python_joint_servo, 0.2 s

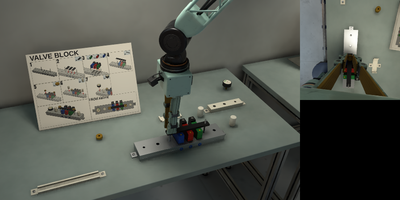R joints 39 30 113 0 37 146, 561 -432 108, 0 0 -100, -9 -100 0, 23. Torso joints 24. Camera 928 338 823, -28 -76 -58, -94 34 1
arm.servo_j([0.683, 0.522, 1.966, 0.001, 0.653, 2.551])
arm.gripper.move(0.023)
torso.move(0.024)

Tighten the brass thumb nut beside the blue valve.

arm.servo_j([0.684, 0.519, 1.969, 0.001, 0.653, 2.882])
arm.gripper.move(0.033)
